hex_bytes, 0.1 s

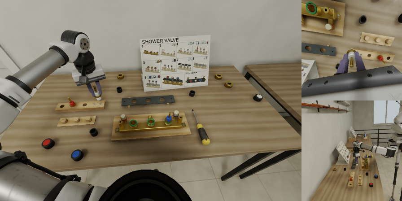R -244 404 428, -1 100 0, -89 -1 -45, 21. Base. Head -6 47. Camera 562, 0 73 68, 100 0 0

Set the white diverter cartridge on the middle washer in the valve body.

8C473B800800800800E76800800800800800
